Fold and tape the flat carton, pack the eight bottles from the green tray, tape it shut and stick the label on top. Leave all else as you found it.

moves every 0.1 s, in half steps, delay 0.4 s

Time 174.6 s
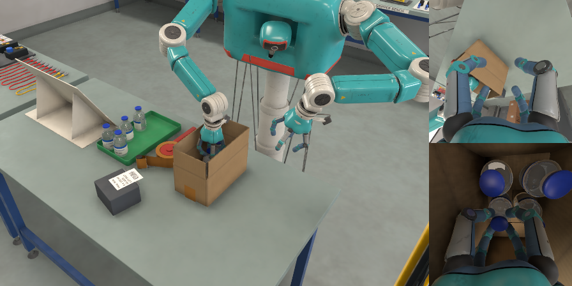C538 R498719514494600505513505401029t500477622i521500622m500519622r480500623e464634565 L555676475473594521576534445066t500540623i539500623m500461623r461500623e641621473

R499370492e481422493
R494376499
R470406524
R444444555
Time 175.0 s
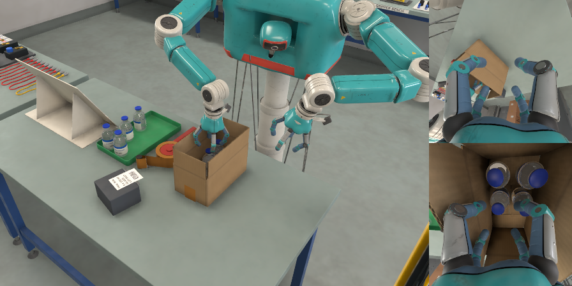C538 R498703513494600504513505401064t500460623i538500623m500538623r459500623e461626565 L555676475473594521576534445066t500540623i539500623m500461623r461500623e641621473

R422476580500500498500
R412494595498500498500
R409502600498500498500e422486610
R407504600e433480614
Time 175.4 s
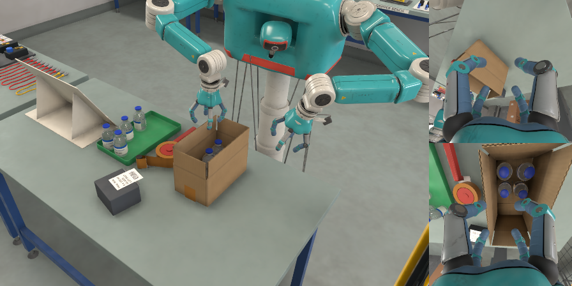C538 R494681515494600504513505401065t500461623i539500623m500539623r460500623e454610567 L555676475473594521576534445066t500540623i539500623m500461623r461500623e641621473

R405506598500500498500
R404510594498500498500
R402514593498500498500
R404516592
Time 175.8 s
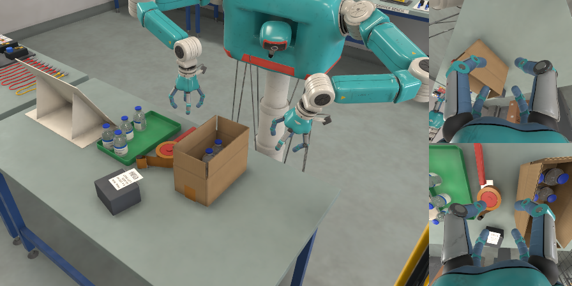C538 R474680536495600503514503401065t500461623i539500623m500539623r460500623e437607587 L555675475473594521576534445066t500540623i539500623m500461623r461500623e641621473

R404522592500500498500
R405530590498500498500
R409540584498500498500e505490579
R419550575
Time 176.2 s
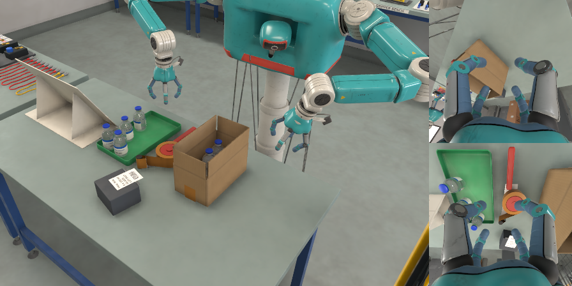C538 R453683556497600502514502401065t500461623i539500623m500539623r460500623e427604614 L555676475473594521576534445066t500540623i539500623m500461623r461500623e641621473

R426558568498500498500
R437558560
R458538541
R483516518
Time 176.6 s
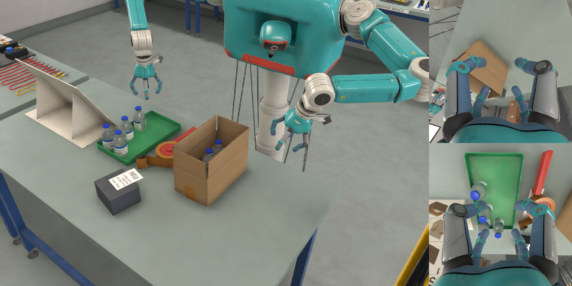C538 R435689573499600501514501401065t500461623i539500623m500539623r460500623e427601636 L555675476473594521576534445066t500540623i539500623m500461623r461500623e641621473

R497504506
hold
hold
R500496500
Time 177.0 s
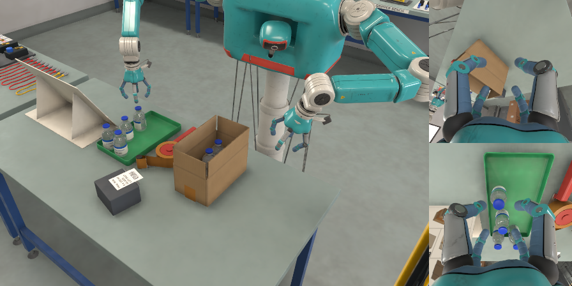C538 R422701585500600500514500401065t500461623i539500623m500539623r460500623e428604643 L555675476473594521576534445066t500540623i539500623m500461623r461500623e641621473

R500502500t500504500i496500500m500496500r504500500
R502526502i495500500m500495500r505500500
R501552506t500504500m500495500
R501558504t500504500i495500500m500495500r505500500
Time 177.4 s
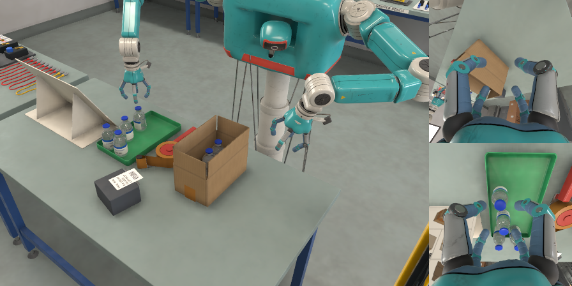C538 R421702586500600500514500401065t500461623i539500623m500539623r460500623e428604643 L555675475473594521576534445066t500540623i539500623m500461623r461500623e641621473

R502554502t500504500i495500500m500495500r505500500
R500540502t500504500i495500500m500495500r505500500
R502528502t500504500i496500500m500495500r505500500
R502516502t500504500i496500500m500495500r504500500
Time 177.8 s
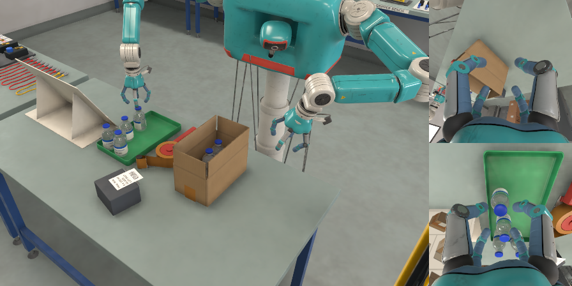C538 R421710586500600500514500401057t500465623i535500623m500535623r464500623e428608641 L555676475473594521576534445066t500540623i539500623m500461623r461500623e641621473

R500508500t500504500i496500500m500495500r504500500
R500502500t500504500i496500500m500495500r504500500
Rt500504500i496500500m500495500r504500500
Rt500504500i496500500m500495500r504500500
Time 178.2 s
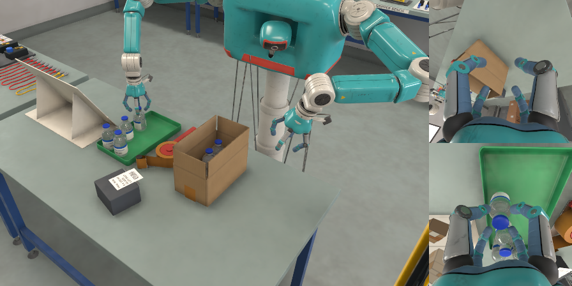C538 R421718586500600500514500401046t500470623i530500623m500529623r470500623e427614638 L555676475473594521576534445066t500540623i539500623m500461623r461500623e641621473

Rt500504500i496500500m500495500r504500500
R502498500t500504500i496500500m500495500r504500500
Rt500504500i496500500m500495500r504500500
Rt500504500i496500500m500494500r505500500
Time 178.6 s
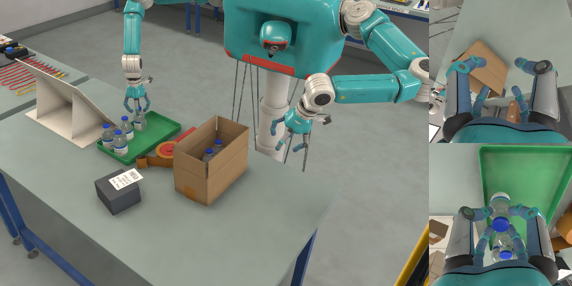C538 R421719586500600500514500401035t500475623i525500623m500523623r474500623e428615638 L555676475473594521576534445066t500540623i539500623m500461623r461500623e641621473

R500498502t500504500i495500500m500494499r505500500
Rt500499500i495500500m500499499r505500500
Rt500499500i501500500r505500500
Rt500507497i491500496m500489495r508500496
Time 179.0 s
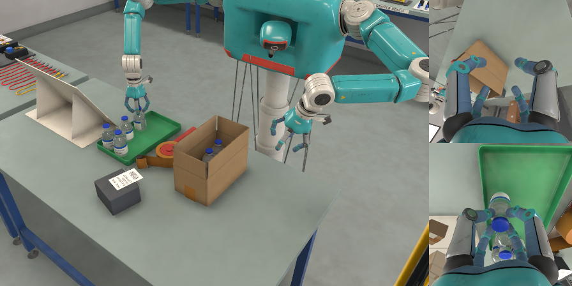C538 R421719586500600500514500401025t500480623i521500623m500518624r479500623e427615638 L555676475473594521576534445066t500540623i539500623m500461623r461500623e641621473

Rt500520489i473500483m500471482r526500483
Rt500525485i465500475m500465474r533500475
Ri467500476m500466475r531500477
R502480500i467500477
R502450500e499464510
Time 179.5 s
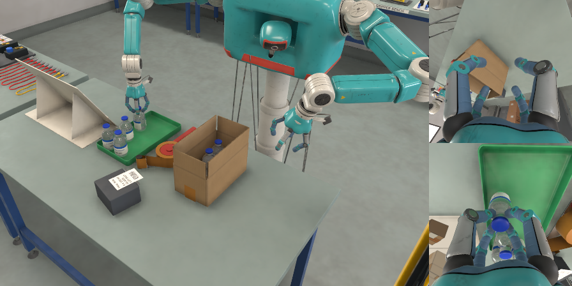C538 R421719586500600500514500401022t500481623i519500623m500516623r483500623e428615638 L555676475473594521576534445066t500540623i539500623m500461623r461500623e641621473

R500416500
R500388500t500525485i466500475m500465473r532500476
R502374498t500527482i463500470m500462468r535500471
R505370497t500530479i460500465m500459463r538500466
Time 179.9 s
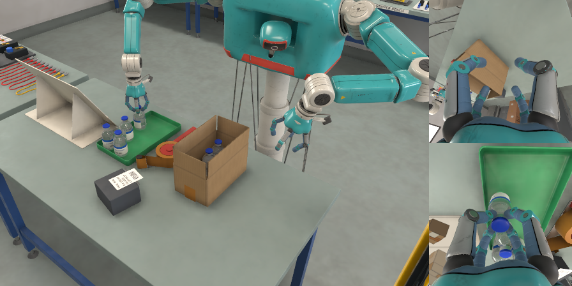C538 R421718586500600500514500401019t500482622i517500622m500515623r484500622e428614638 L555676475473594521576534445066t500540623i539500623m500461623r461500623e641621473

R519384480t500531477i459500463m500458460r539500464
R539402453500500498500
R556420431
R568432419498500498500e490488442
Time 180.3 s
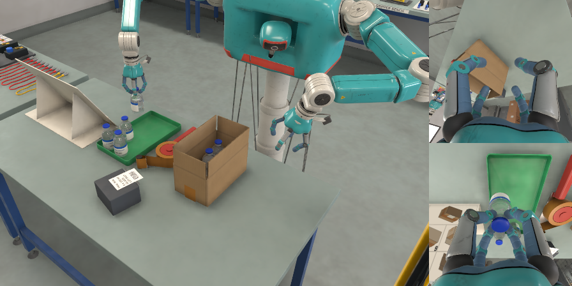C538 R421696586500600500514500401019t500482622i517500622m500515623r484500622e429601645 L555675475473594521576534445066t500540623i539500623m500461623r461500623e641621473

R573444413
R575454410498500498500
R580468408
R580478404498500498500
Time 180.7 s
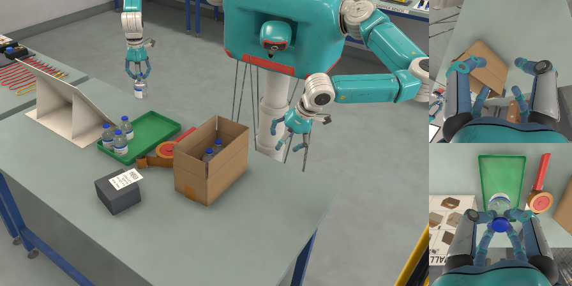C538 R429675577500600500514500401019t500483622i517500622m500515622r485500622e429594644 L555675476473594521576534445066t500540623i539500623m500461623r461500623e641621473

R580484404496500497500e509506394
R580486404e520504388
R582488405498500498500e528508389
R582492407e535512394
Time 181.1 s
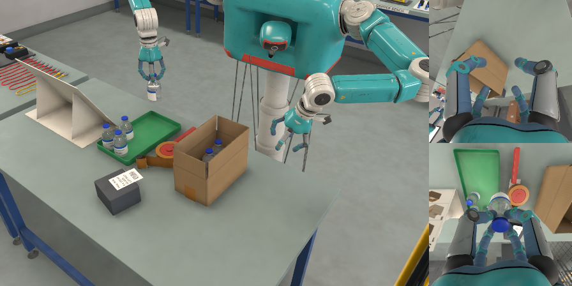C538 R447665554502600499514499401019t500483622i517500622m500515622r485500622e427594626 L555675475473594521576534445066t500540623i539500623m500461623r461500623e641621473

R580496408496500497500e545512395
R580500408496500497500e552514400
R577502410e560518405
R577502410498500498500e567518410
